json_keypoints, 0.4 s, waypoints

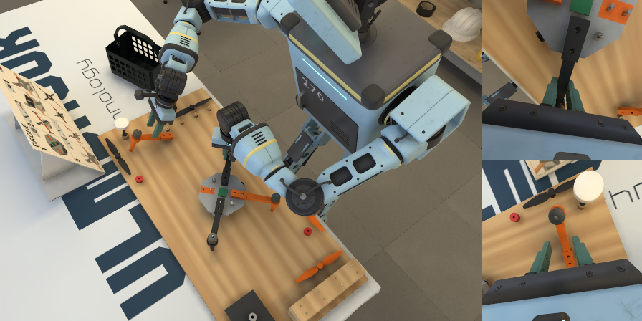R 498 -350 846, 41 -6 -91, -18 -98 -2, 42. L 349 -115 847, -1 0 -100, 70 -71 -1, 17. Base. Camera 815 453 1946, -37 -41 -83, -81 59 7
{"right": {"points": [449.3, -342.9, 955.5, 504.1, -319.9, 846.8, 492.8, -380.6, 845.8]}, "left": {"points": [350.2, -114.8, 966.5, 362.2, -127.9, 846.4, 336.1, -101.4, 846.6]}, "base": [0.0, 0.0, 0.000]}

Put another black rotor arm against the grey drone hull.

{"right": {"points": [449.3, -342.8, 955.6, 504.1, -319.8, 846.8, 492.7, -380.5, 845.8]}, "left": {"points": [347.9, -117.1, 961.1, 355.3, -122.6, 841.1, 341.1, -108.5, 841.2]}, "base": [-0.2, 0.1, 0.000]}
